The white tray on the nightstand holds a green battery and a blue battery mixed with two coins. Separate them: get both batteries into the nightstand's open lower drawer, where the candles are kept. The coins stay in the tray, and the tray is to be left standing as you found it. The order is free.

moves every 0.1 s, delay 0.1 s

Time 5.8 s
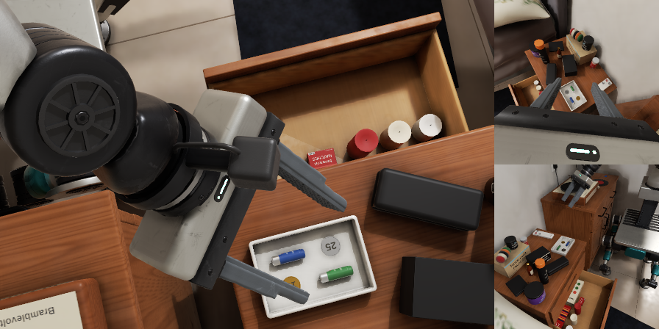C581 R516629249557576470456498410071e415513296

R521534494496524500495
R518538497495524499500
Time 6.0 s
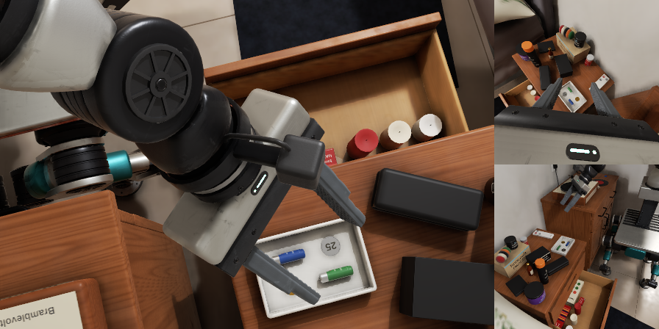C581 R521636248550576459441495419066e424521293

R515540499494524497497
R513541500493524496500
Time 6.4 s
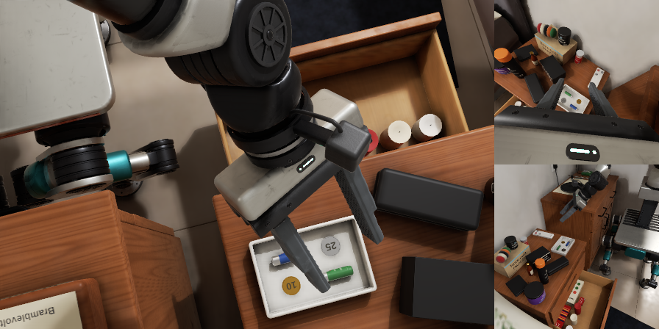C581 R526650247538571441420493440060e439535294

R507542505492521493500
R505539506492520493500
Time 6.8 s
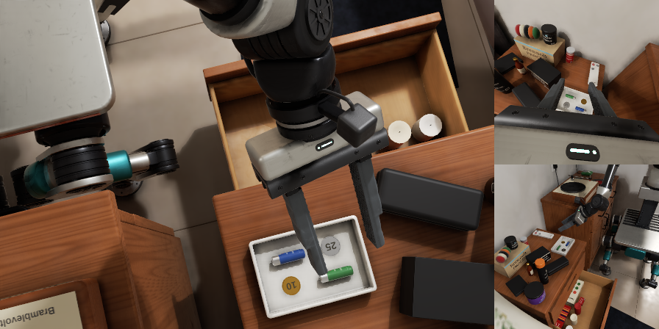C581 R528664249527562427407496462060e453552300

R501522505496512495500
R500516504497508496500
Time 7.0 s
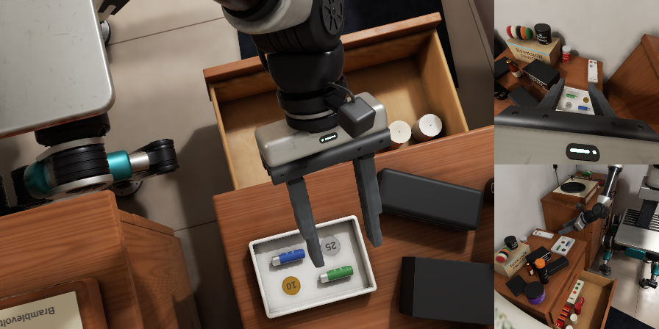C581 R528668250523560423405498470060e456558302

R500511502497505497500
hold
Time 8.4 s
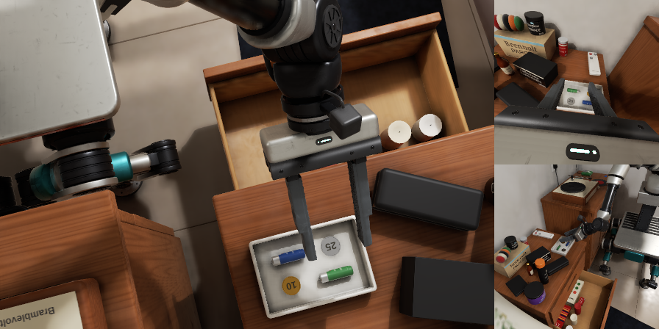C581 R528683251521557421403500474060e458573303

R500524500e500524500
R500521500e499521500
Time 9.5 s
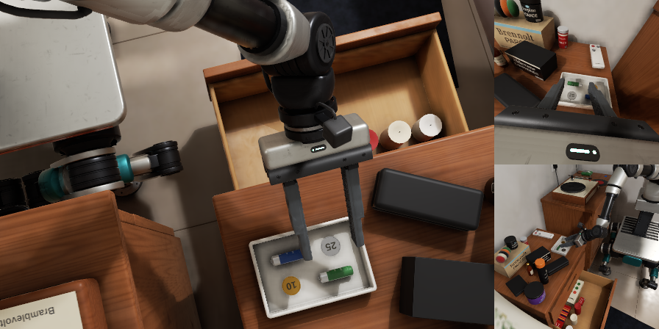C581 R528693250521557421403500474060e458585302

R507517477
R506521479
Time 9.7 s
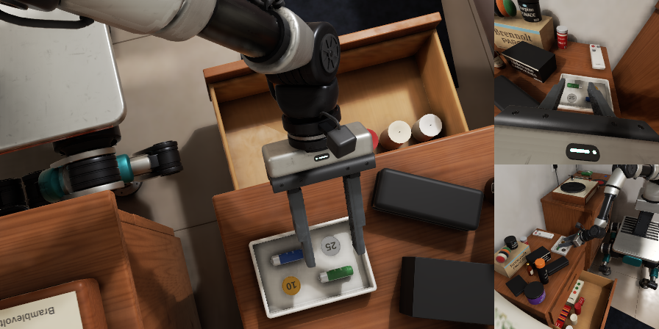C581 R529694247521558421403500475057e458586301

R505523483
R503521490
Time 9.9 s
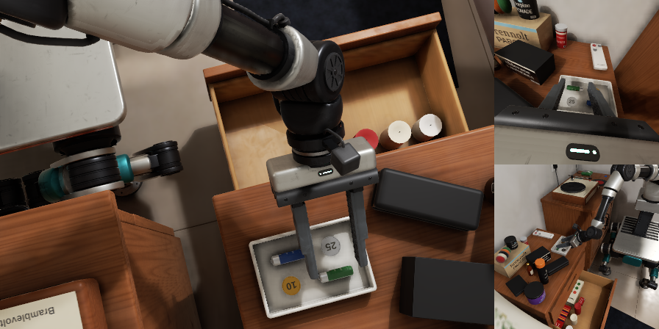C581 R530699242520558421403500475057e458593299

R502517495
R501512498
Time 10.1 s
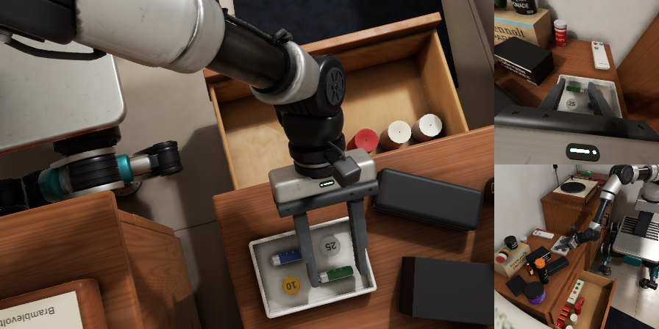C581 R531703241520558421403500475057e459596299

R501508499
hold
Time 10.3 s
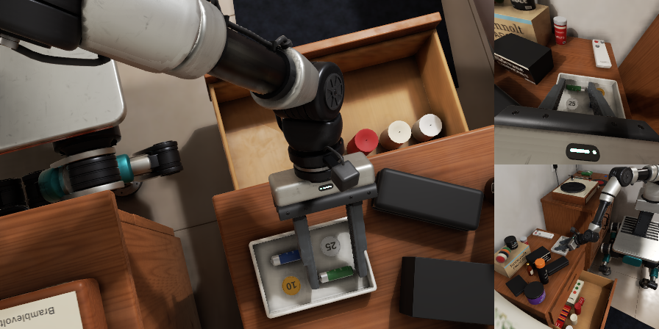C581 R531705240520558421403500475057e459597299

hold
hold
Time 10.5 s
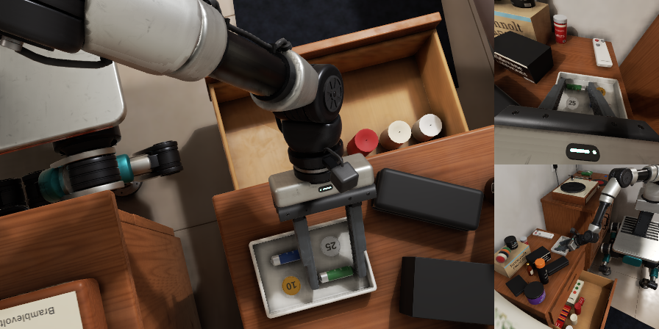C581 R531705240521558421403500475057e459598299

R500501500500500501483
hold
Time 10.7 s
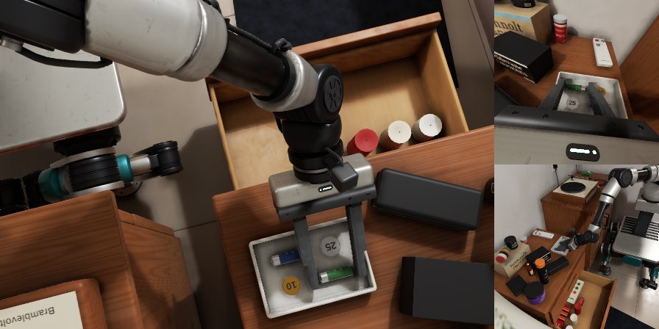C581 R531705240521558421403500475057e459598299

hold
hold
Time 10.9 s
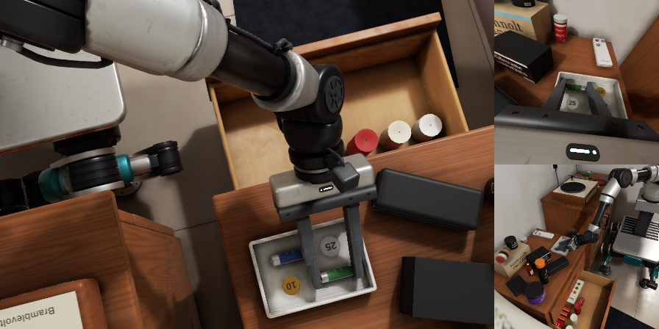C581 R531705240520558421403500475049e459598299

R500499500
R500497500
R500490500
R500482500
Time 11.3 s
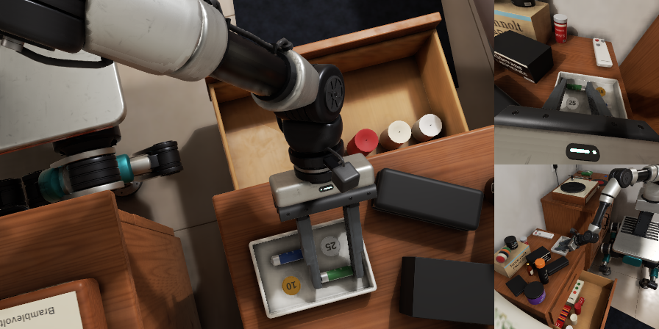C581 R531705240520558421403500475049e459597299

R500475501
R499473501
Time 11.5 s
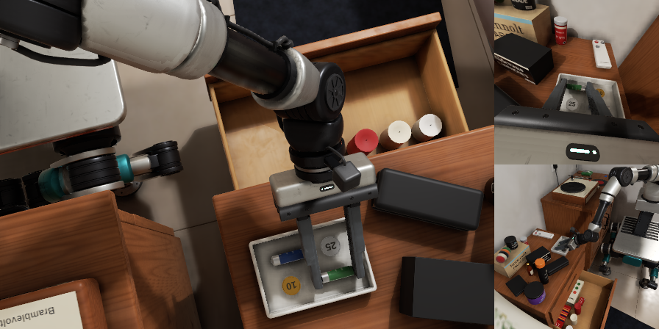C581 R531703240520558421403500475049e459595299

R500473501
R500477501
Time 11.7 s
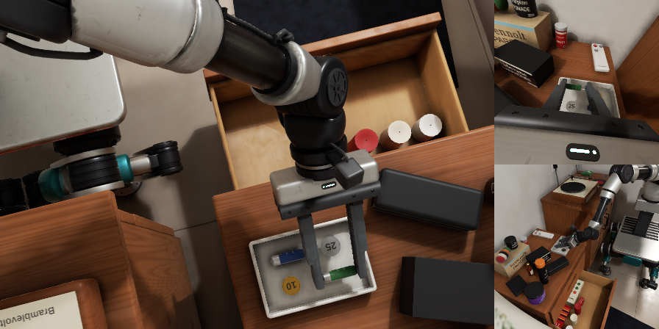C581 R531698241520558421403500475049e458591299

R500484501
hold
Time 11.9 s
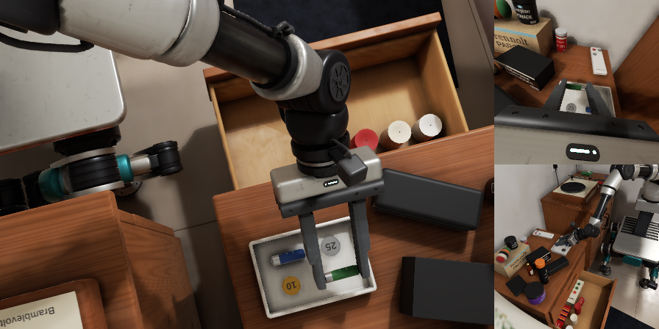C581 R531694241520558421403500475049e457588299

hold
hold
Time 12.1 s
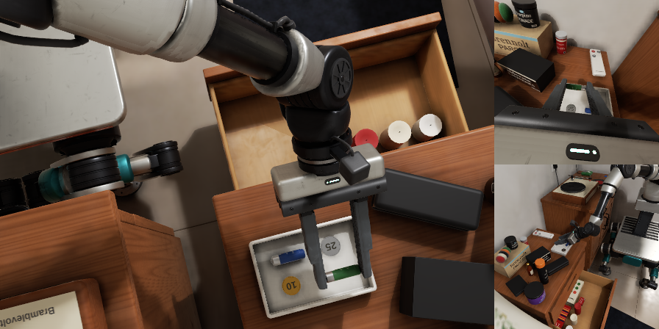C581 R531692241520558421403500475049e457586299

R498498508500497500500
R496497517500494501500
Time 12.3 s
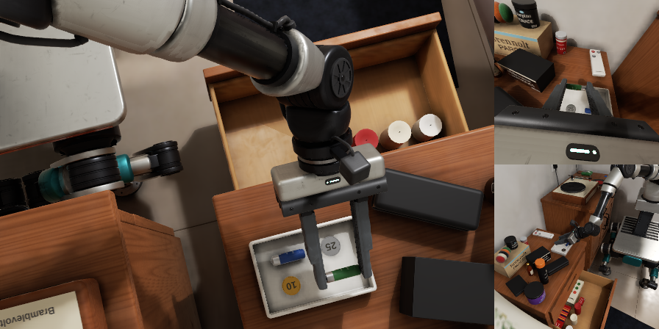C581 R531691241520558421403500475049e457586299

R493495529500490501500
R491496538500487502500
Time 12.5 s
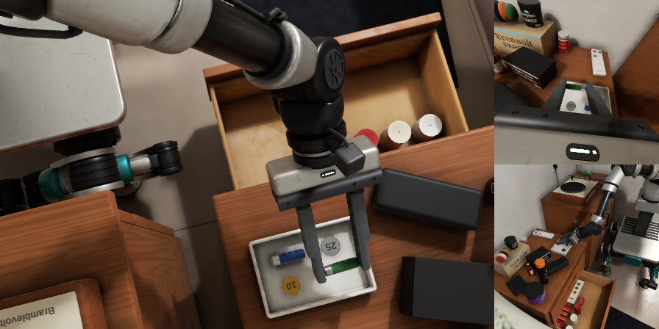C581 R530691244523558422404499471049e456584300

R489496550501483504500
R487498558501481505500
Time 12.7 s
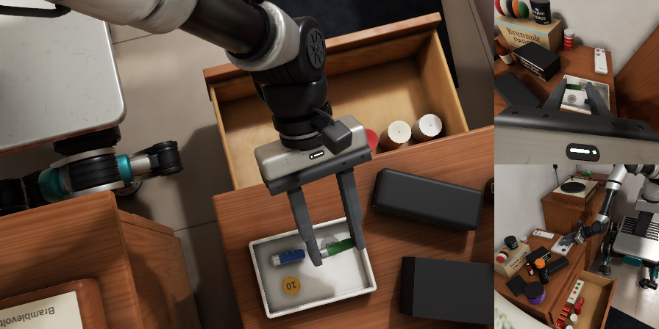C581 R528690254531558425408498460049e455577303

R486502565501479506500
R485508567500478506500e497482515
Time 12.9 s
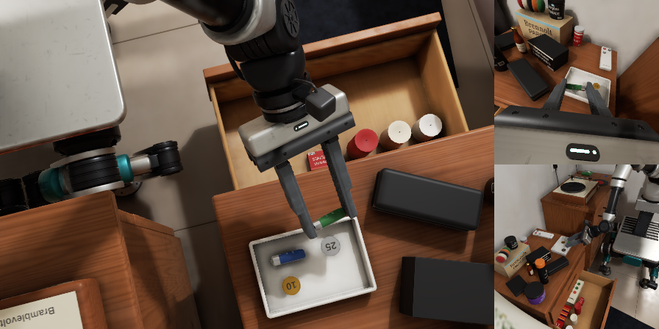C581 R526690265538560430414495449049e454572306

R484517566500478508500
R484526563501478509500
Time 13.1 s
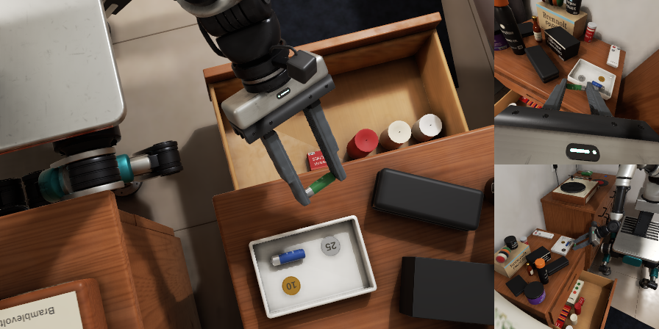C581 R524691274544561434420492440049e454570307

R485538557501479510500
R485547551502480511500
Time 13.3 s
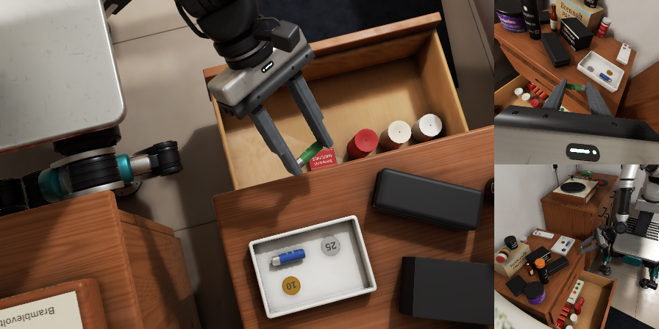C581 R521696284548564440429488430049e454570310

R484555543503480512500
R484558538504480513500
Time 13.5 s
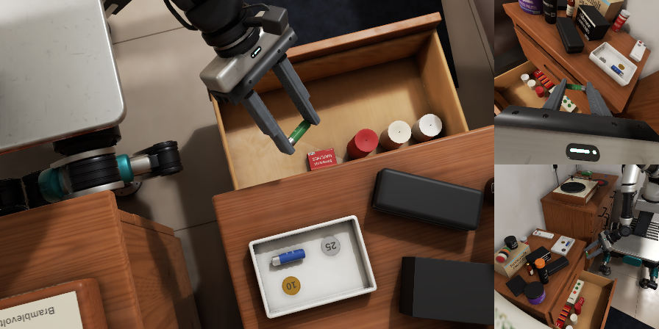C581 R518704293551568447439484422049e456573312

R484561532505480514500
R484561528505481514500
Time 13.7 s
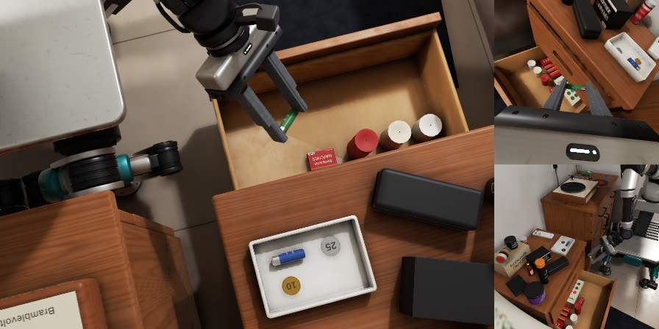C581 R515715300551573454450482415049e459578312

R484560524506481513500
R484560522507481513500
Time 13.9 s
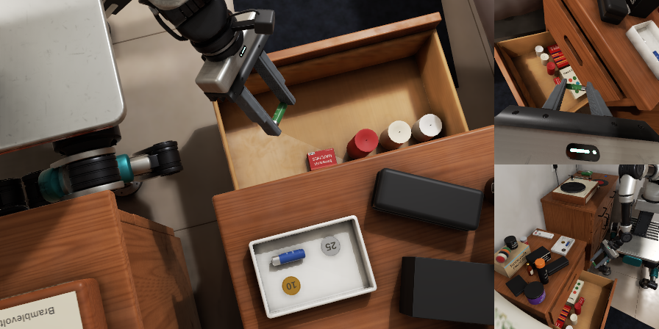C581 R512728305549580464465480408049e461587311

R484561520507481513500
R483562519507481513500
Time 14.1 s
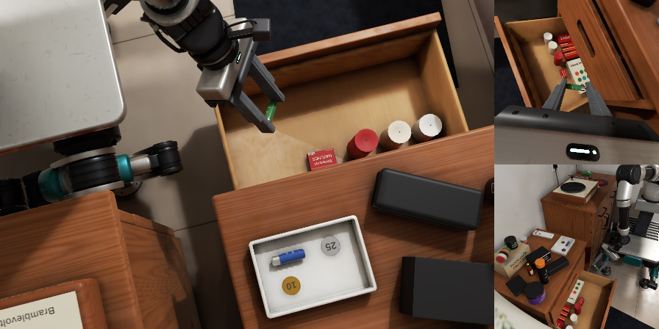C581 R509739309546585473478482404049e462594309

R483564517507482513500
R483566516508482513500
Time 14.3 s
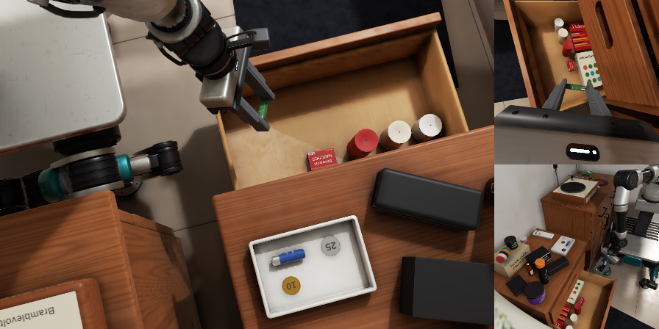C581 R506750312542589481490484402049e462602308

R485568514507483512500
R486568513507484511500
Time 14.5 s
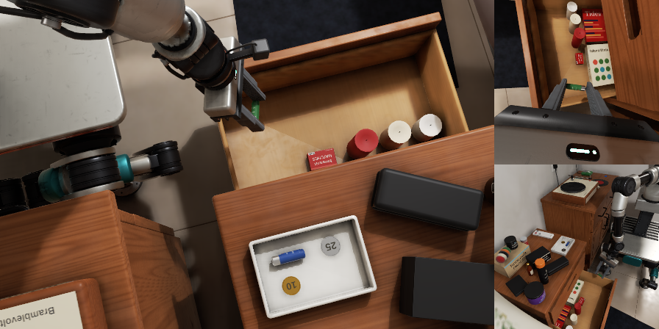C581 R504759314537592488499487401049e463606307

R487568511506486509500
R488567509505487508500
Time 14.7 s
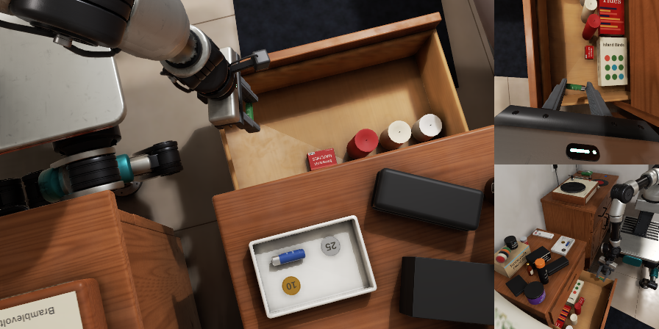C581 R501774317531595496511492401049e462621307

R490565507504489507500
R493561505503491505500
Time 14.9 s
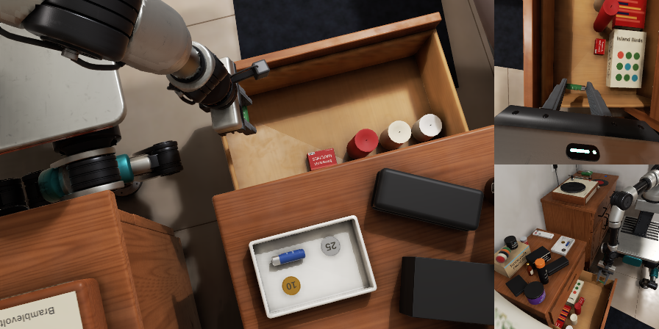C581 R499786318526597501519496402049e460632309

R495554504503494504500
R496547503502496502500
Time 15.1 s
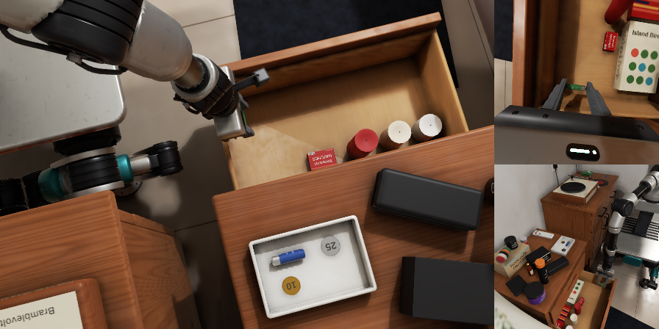C581 R498794319524597503522498403049e458638311

R498538502501497501500
R499530501
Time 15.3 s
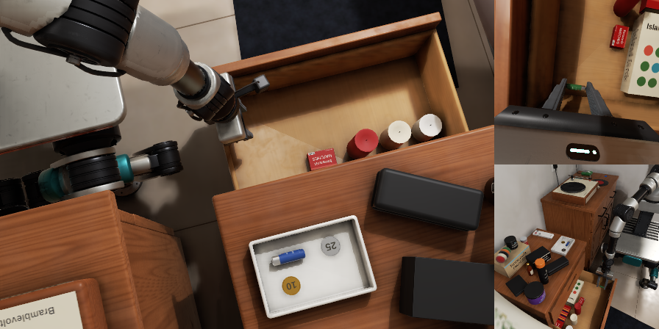C581 R498802319522597505525499403049e455647313

R500520500500499500500
R500513500
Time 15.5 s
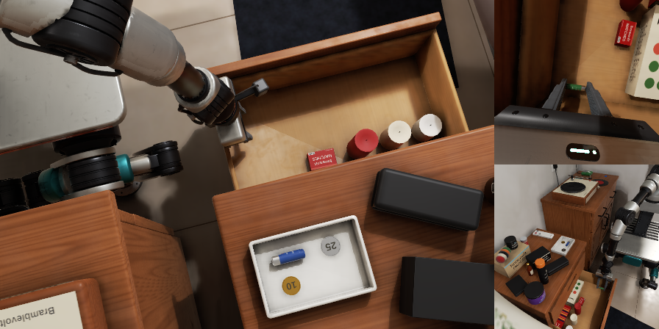C581 R498807319522597505526500403049e452654316

hold
hold
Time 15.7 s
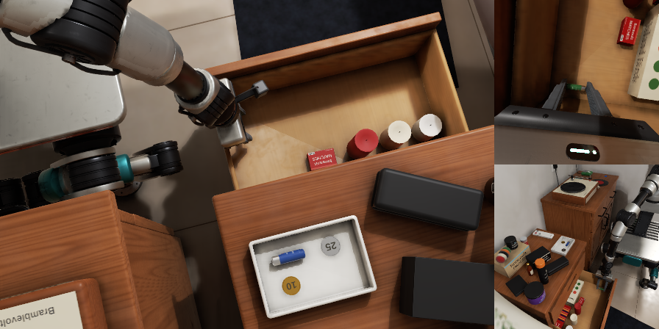C581 R498809319522597505526500403049e450657317

R500501500
hold
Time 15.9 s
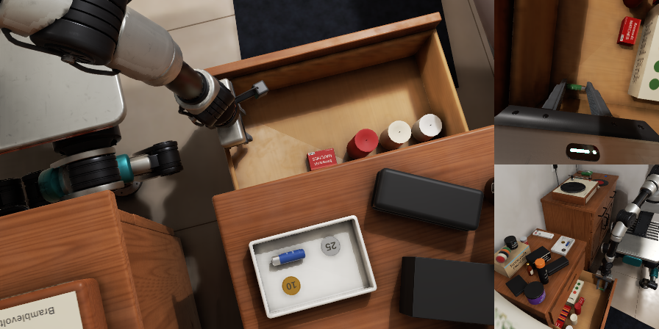C581 R498809319522597505526500403049e450658318

hold
R500500500500500500514
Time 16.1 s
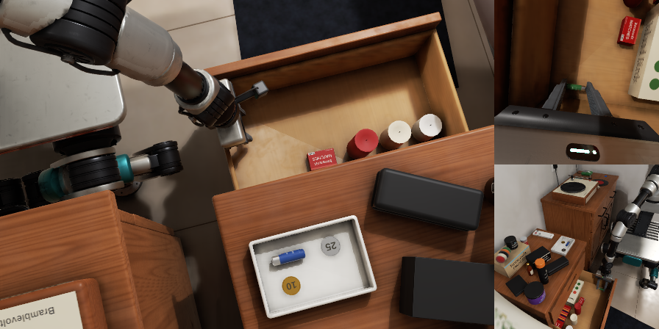C581 R498810319522597505526500403049e449659318

R500500500500500500511
hold
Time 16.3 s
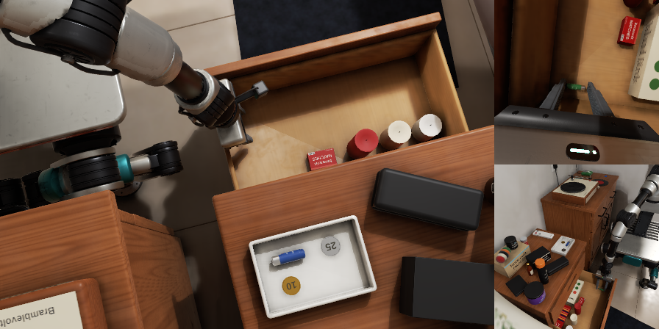C581 R498810319522597505526500403060e449659318

hold
R500498500
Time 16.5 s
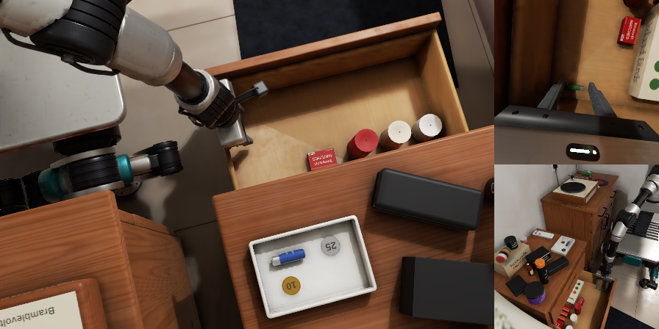C581 R498810319522597505526500403060e449659318

R501491500
R501481500
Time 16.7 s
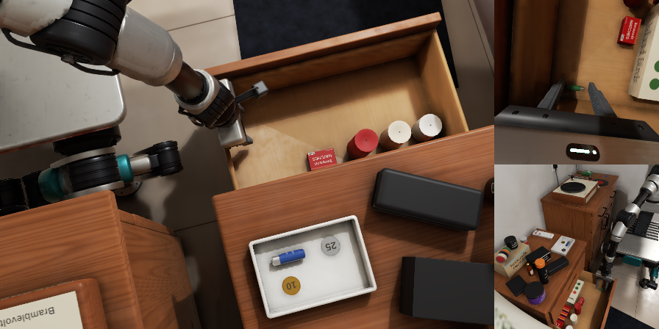C581 R498809319522597505526500403060e450657317

R502468498499502500500
R503458497499504499500
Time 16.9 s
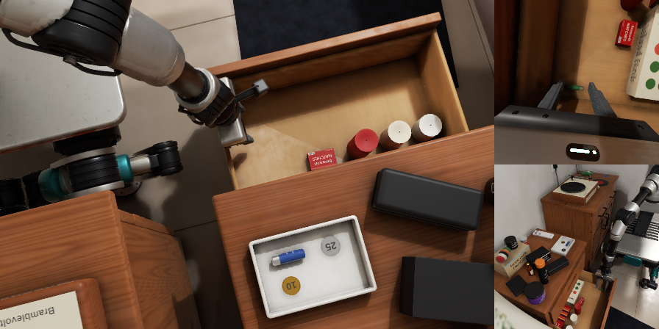C581 R498804319522597505525499403060e453652315

R506447495498508498500
R508441491496511497500e522435493
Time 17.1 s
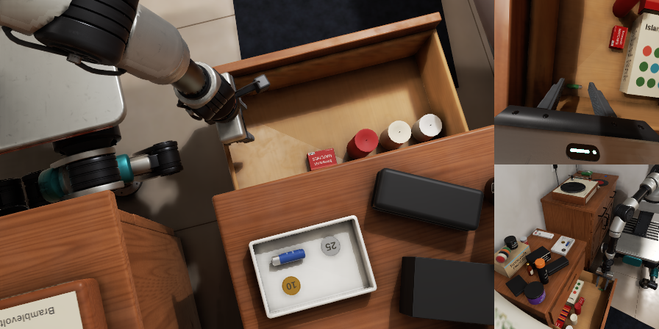C581 R499796318524597503522498402060e457642312

R511437489495515495500e521435504
R512438486493518494500e518439513
